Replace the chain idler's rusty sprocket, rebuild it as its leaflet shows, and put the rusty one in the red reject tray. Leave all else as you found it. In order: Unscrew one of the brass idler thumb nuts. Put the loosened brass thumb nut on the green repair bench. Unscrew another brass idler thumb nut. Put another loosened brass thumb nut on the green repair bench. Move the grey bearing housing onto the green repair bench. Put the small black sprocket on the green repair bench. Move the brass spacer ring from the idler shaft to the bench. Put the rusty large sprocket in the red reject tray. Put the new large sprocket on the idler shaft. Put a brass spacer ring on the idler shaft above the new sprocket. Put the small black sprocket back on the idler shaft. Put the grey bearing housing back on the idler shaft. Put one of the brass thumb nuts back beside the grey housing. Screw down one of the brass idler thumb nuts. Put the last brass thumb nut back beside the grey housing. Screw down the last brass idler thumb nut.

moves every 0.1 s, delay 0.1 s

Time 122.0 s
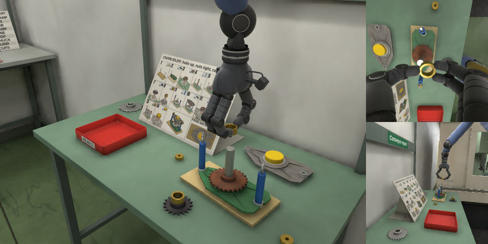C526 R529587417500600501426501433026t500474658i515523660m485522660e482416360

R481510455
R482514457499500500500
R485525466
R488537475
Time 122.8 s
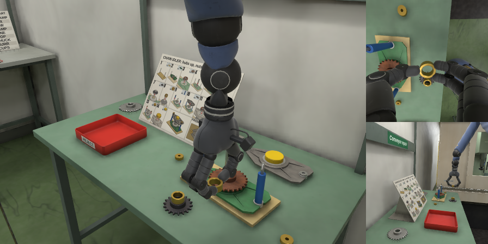C526 R519611389500600501426501432026t500474658i515523660m485522660e488426349

R497538499
R498532499
R498528500
R499526501
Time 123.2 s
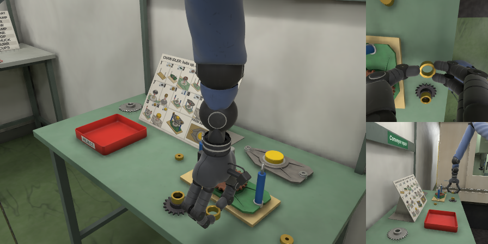C526 R518629388500600501426500432026t500474658i515523660m485522660e500440352

R499521500
R499515500
R498507500
hold
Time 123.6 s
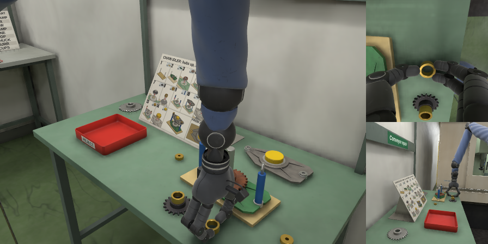C526 R518639388500600500426500433026t500474658i515523660m485522660e506448354

R499499500
hold
Rt500504499i500495498m500496498
R500500500t500501499i500498499m500499499
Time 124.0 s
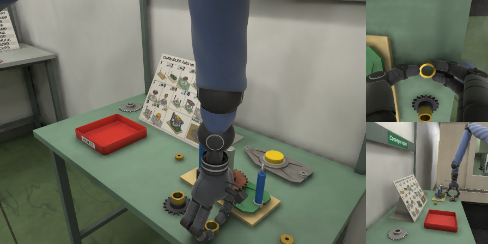C526 R518639388500600500426500432026t500474658i515523660m485522660e506449354

Rt500499500i500501500m500501500
Rt500498500i500502500m500502500
R500497500t500497500i500504500m500504500
R499488500t500496500i500505500m500505500
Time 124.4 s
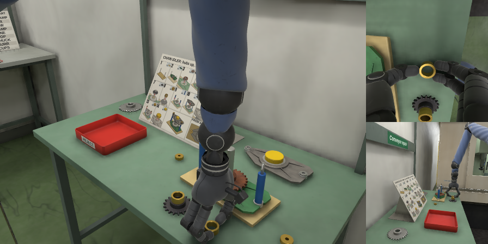C526 R518640388500600500426500432030t500472658i515525660m485524660e507449355

R499477500t500492500i500509500m500510500
R498463499t500495500i500507500e481475491
R498452500m500505500e473466489
R500446501e469462492
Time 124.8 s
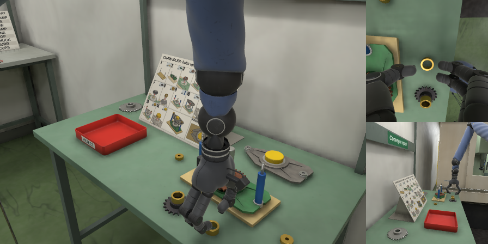C526 R518628388501600500426501433045t500465658i515533660m485533660e501441352

R501445504t500500501e468462495
R503445506e469465497
R504447510
R506453518
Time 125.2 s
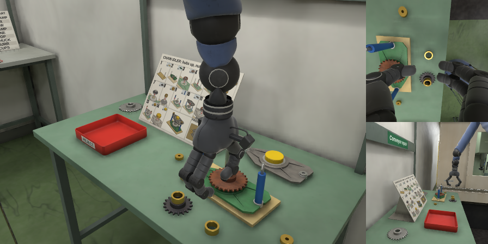C526 R519604390501600500426501433046t500465659i515534660m485533660e485423349

R509461528
R514471538
R518481545
R519489548
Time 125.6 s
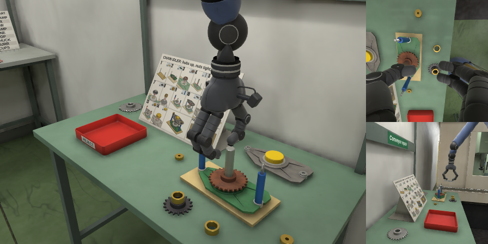C526 R524589403501600500426501432046t500465659i515534660m485533660e478414353

R518493547
R514502540
R510511531
R506517518
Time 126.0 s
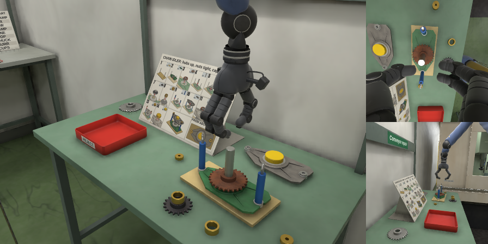C526 R531589422500600500426500433046t500465659i515534660m485533660e485417363

R502517507
R499510501
hold
hold
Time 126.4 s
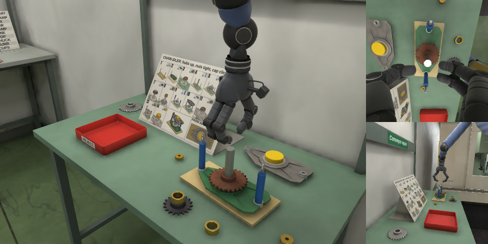C526 R533595425500600500426500433046t500465659i515534660m485533660e492423366

hold
hold
hold
hold
R498507499
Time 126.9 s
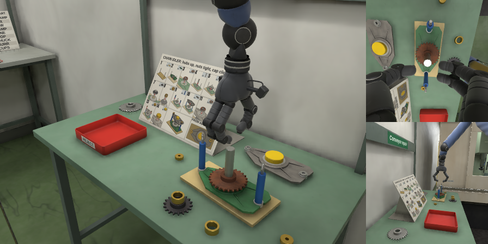C526 R533595425500600500426500432046t500465659i515534660m485533660e492423366

R498517499
R498527499
R499533499
R499538499
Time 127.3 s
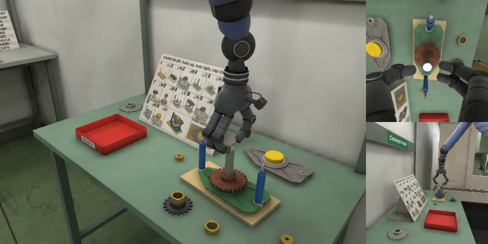C526 R532604425500600500426500432046t500465659i515534660m485533660e496427368

R499538499
R499537499
R499534500
R499527500
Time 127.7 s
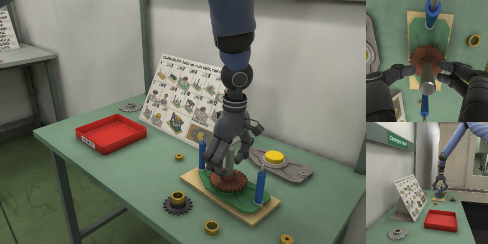C526 R533621425500600500426500432046t500465659i515534660m485533660e506440371

R499518499
R498508499
R499501499
hold
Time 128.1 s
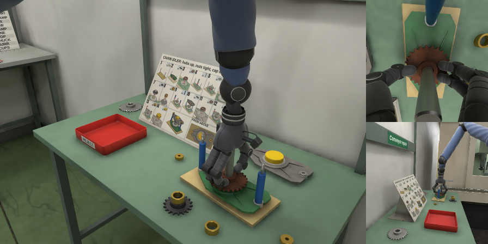C526 R533628425500600500426500432046t500465659i515534659m485533659e511446373

Ri500500501m500501501
Rt500503500i500496501m500497501
Rt500511500i500489501m500489501
Ri500488500m500488500
Rt500499500i500489500m500502500
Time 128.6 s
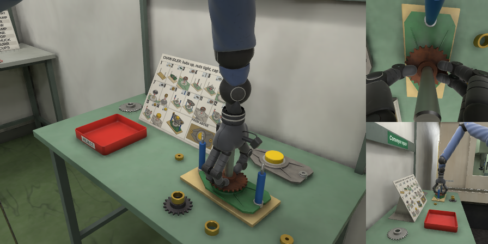C526 R533628425500600500426500432039t500468659i515530660m485531660e511447373

Rt500503497i500499498m500499498
Rt500508495i500496497m500495497
Rt500513495i500493496m500489497
R498497500m500491497
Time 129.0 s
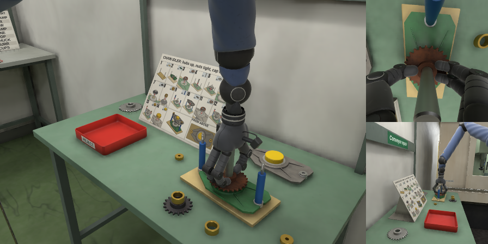C526 R533628425500600500426500433034t500470658i515526659m485528659e511447373

R498489499i500491497
R499478499m500491497
R500462499i500490496
R498449499
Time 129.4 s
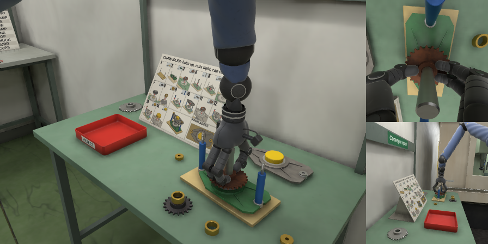C526 R533625425500600500426500432033t500471659i515527660m485528660e509444372

R498443499
R498444500
R498450501
R496457503
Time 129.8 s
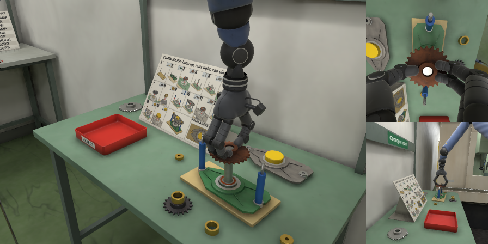C526 R532603425501600500426501433034t500471659i515526660m485528660e496427368

R486470511
R474483520
R464494527
R460499532
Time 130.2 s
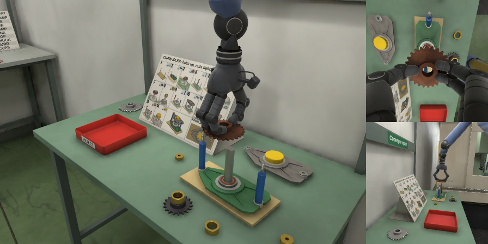C526 R526590430501600500426501432034t500471659i515526660m485528660e489419367

R458500534
R458500534
R458500534e513510522
R457501534e514511525
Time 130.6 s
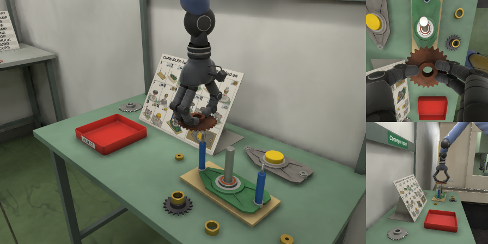C526 R509591444501600500426501433034t500471659i515526660m485528660e493421373

R458500534i500491496m500489495e514512526
R458499534e514513527
R458499533e514514530
R457499534e514515534
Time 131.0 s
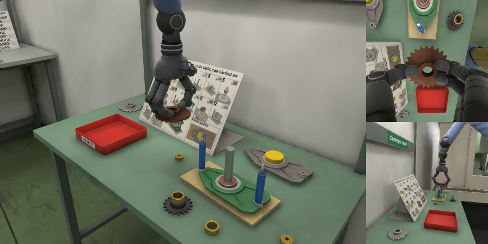C526 R491592459501600500426500433034t500471659i515526660m485528660e498425386

R457500534e512515538
R457501534e509514542
R458500533e506511543
R460499531e503510542
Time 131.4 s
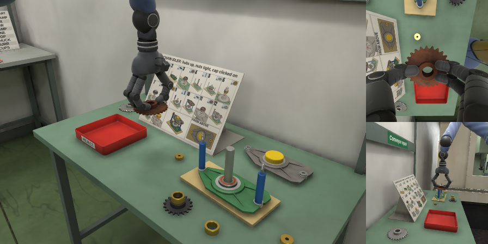C526 R473593475501600500426501433034t500471659i515526660m485528660e503430404

R462499529e504514539
R462499529e504516538
R463499530e499513540
R462499531e490505545
